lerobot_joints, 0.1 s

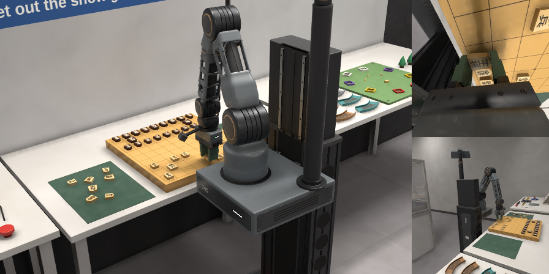R joints 99 24 141 -1 15 -101, 15 -277 65, 0 0 -100, 5 -100 0, 36. Torso joints 495. Base. Camera 946 1176 968, -48 -76 -44, -84 55 -3
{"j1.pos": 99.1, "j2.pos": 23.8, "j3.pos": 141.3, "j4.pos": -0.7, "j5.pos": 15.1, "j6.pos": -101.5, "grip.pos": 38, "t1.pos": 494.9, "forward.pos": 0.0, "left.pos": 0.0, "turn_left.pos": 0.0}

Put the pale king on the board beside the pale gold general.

{"j1.pos": 99.1, "j2.pos": 26.5, "j3.pos": 140.7, "j4.pos": -0.8, "j5.pos": 12.9, "j6.pos": -101.4, "grip.pos": 32, "t1.pos": 494.9, "forward.pos": 0.0, "left.pos": 0.0, "turn_left.pos": 0.0}
